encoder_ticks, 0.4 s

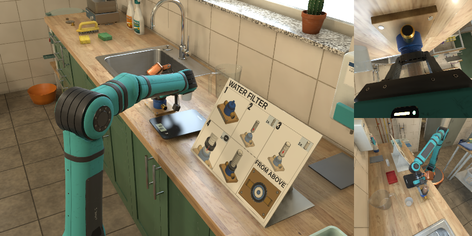R joints -27 4 103 59 61 -91, 608 473 67, -5 82 -58, -100 -6 1, 58. Base. Camera -93 -766 771, 47 73 -50, 84 -54 0
1735,2095,3222,2720,2737,1012,58,0,0,2048

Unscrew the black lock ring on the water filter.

1749,2149,3156,2700,2912,906,48,0,0,2048
